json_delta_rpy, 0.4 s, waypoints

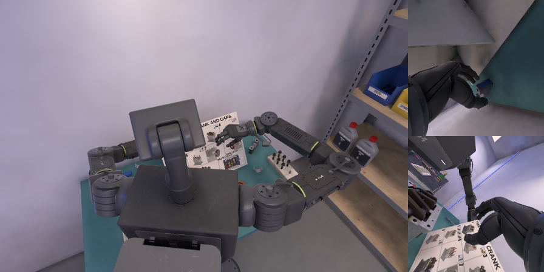R 406 -87 297, -7 63 -78, -32 72 61, 44, tips 13 11 104, 20 67 105, 5 67 105, -8 34 56, -18 33 50. L 592 120 43, 77 -31 -56, 49 85 20, 43, tips 13 -12 105, 20 -67 105, 5 -67 105, -9 -33 56, -18 -33 50. Base. Camera -206 -99 976, 69 10 -72, 10 -99 -4

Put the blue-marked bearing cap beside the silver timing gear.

{"right": {"grip": 0.54, "thumb": {"thumb_x": 0.1, "thumb_y": -0.3, "thumb_z": -0.4}, "index": {"index_x": 0.0, "index_y": 0.3, "index_z": 0.1}, "ring": {"ring_x": 0.0, "ring_y": 0.0, "ring_z": -0.2}, "little": {"little_x": 0.1, "little_y": 0.0, "little_z": 0.0}}, "left": {"position": {"x": 16.2, "y": -26.1, "z": -19.8}, "rotation": {"roll": 0.0, "pitch": -0.3, "yaw": 0.0}, "grip": 0.53, "thumb": {"thumb_x": 0.2, "thumb_y": 0.0, "thumb_z": 0.1}, "index": {"index_x": 0.2, "index_y": -0.2, "index_z": -0.8}, "middle": {"middle_x": 0.0, "middle_y": -0.2, "middle_z": 0.0}, "ring": {"ring_x": 0.6, "ring_y": -0.3, "ring_z": -0.5}, "little": {"little_x": 0.4, "little_y": -0.3, "little_z": -0.3}}}
